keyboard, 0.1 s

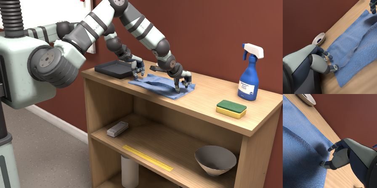R 185 462 1146, 15 98 15, 71 -21 68, 25, tips 13 13 105, 13 66 106, 5 36 62, -8 34 55. L -5 448 1278, 21 97 -8, -69 9 -71, 14, tips 13 -21 104, 13 -58 105, 5 -36 62, -8 -34 56. Camera 1361, 0 39 92, 100 -1 0

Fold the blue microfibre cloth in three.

L> a2 f1 s2 k1 j1 x5 thumb 0 -1 0 index 0 2 0
